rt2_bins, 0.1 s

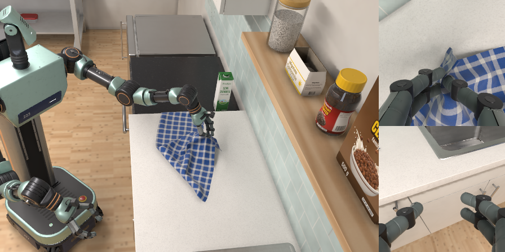R 734 -256 1012, 74 34 -58, 42 -91 0, 50, tips 0 -34 146, 12 33 147, -12 33 147. L 777 406 1007, 44 24 -86, 18 -97 -18, 0, tips 0 10 146, 12 -4 148, -12 -5 146. Camera 1348 -702 2194, -38 62 -68, 80 59 9

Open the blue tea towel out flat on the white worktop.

0 128 128 128 128 128 128 153 128 128 128 128 128 128 128 128 128 127 120 132 124 127 121 255 128 128 128 128 128 128 128 128 128
